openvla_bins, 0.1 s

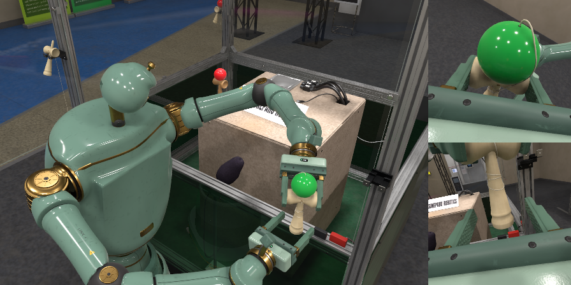R 207 210 974, 69 -49 53, 71 34 -61, 77. L 210 146 921, -16 84 -52, -99 -10 13, 70. Camera 1798, 0 -84 -54

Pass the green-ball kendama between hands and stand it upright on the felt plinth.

125 130 126 128 128 128 179 129 126 131 128 128 128 138
